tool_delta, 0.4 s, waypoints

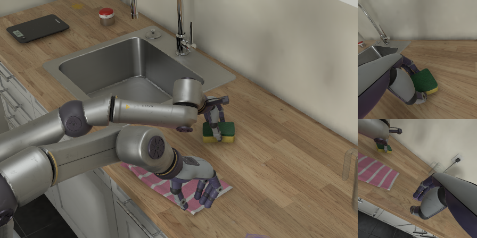R -6 876 914, 0 100 0, 84 0 55, 24, tips 16 31 137, 24 72 137, 5 72 138, -14 72 134. L 80 1016 1359, 29 96 -3, -10 0 -99, 53, tips 17 -17 137, 26 -86 138, 5 -87 138, -15 -85 134. Camera 1042, -2 58 81, 100 4 0

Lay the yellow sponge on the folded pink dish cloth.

R500501501500500499499t500500500i500500500m500500500r500500500 L500500500500500500482t500495500i500505499m500504499r500506499
